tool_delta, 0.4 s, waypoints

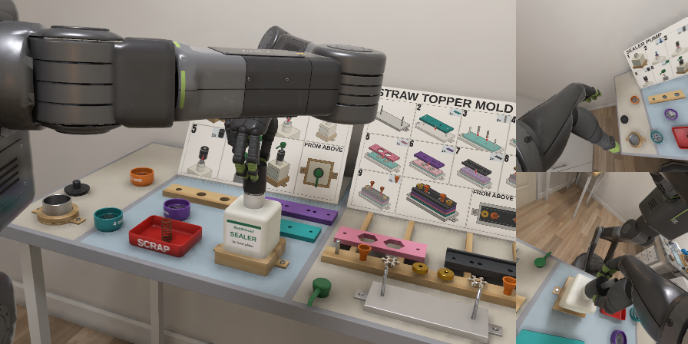R 14 336 881, 1 100 0, -48 0 -88, 32, tips 13 24 124, 25 71 125, 7 72 125, -10 42 56, -22 42 51. L -312 45 1028, 0 100 0, -2 -1 -100, 96, tips 15 12 123, 21 -106 124, 4 -106 125, -13 -107 122, -28 -104 102. Camera 516, 2 36 93, 100 -5 0

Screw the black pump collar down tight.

R501501498500500520485t507537485i497481494m499481493r500500500l500500500 L500500500500500500500
